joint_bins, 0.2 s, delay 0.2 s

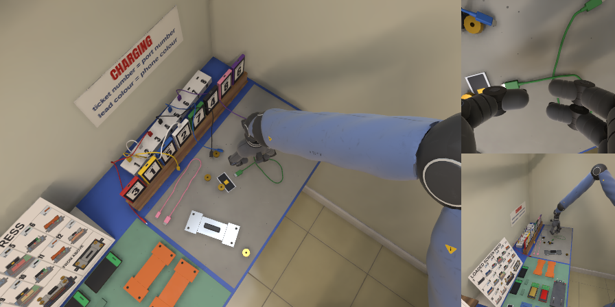R joints -7 135 -65 103 -12 32 -87, 283 -941 891, 1 0 -100, -99 -14 -1, 21, tips 0 -22 159, 15 21 160, -15 21 160. Torso joints 596. Base. Camera 427 -610 1880, -8 -35 -94, -98 19 1

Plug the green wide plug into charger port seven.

137 122 136 127 109 125 195 35 128 128 128 128 128 128 128 128 128 128 128 128 128
